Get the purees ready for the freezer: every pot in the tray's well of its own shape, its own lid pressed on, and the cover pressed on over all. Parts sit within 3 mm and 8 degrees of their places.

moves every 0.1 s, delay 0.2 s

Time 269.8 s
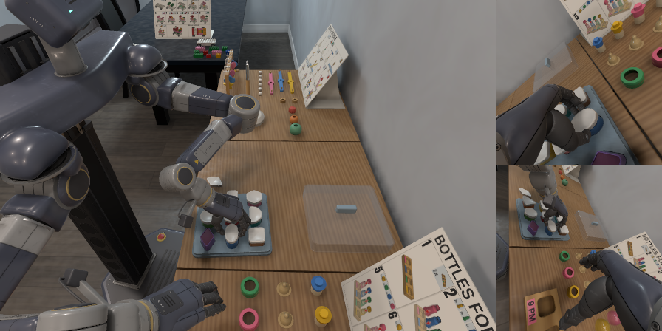C544 R469636296500600501567500574096t515488623i521606624m504606625r487607622l472604602e386621279 L485673366503600501400503499034t515478624i524428625m506429625r490457556l478458551e494619435

L500500501
L500502501499501500500
L499503502499502500500
L499503502499502500500
L499502502
L499501502
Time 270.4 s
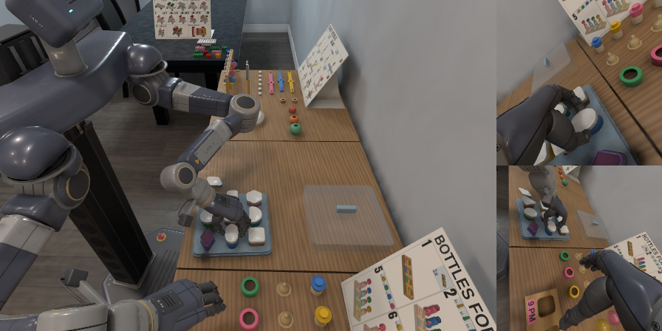C544 R469636296500600501567500574096t515488623i521606624m504606625r487607622l472604602e386621279 L486674366503600500400503501034t515478624i524428625m506429625r490457556l478458551e494620437

L499501501
L499502501
L499502501
L499501501499500500500
L499501501
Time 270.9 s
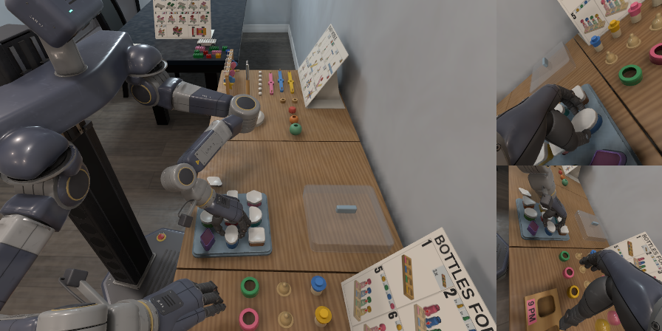C544 R469636296500600501567500574096t515488623i521606624m504606625r487607622l472604602e386621279 L485676366502600499400502501034t515478624i524428625m506429625r490457556l478458551e494620437

L500501501
L500501501
hold
L499501501
hold
